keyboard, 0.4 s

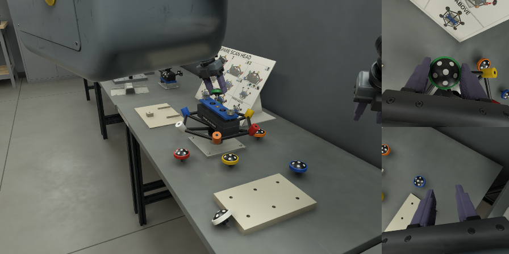R 413 265 625, 22 82 53, 93 0 -38, 36. L 109 376 1143, 35 94 -1, 76 -29 -58, 52. Base. Camera 531, 0 43 90, 100 0 0

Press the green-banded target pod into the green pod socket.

L> f1 s1 x10
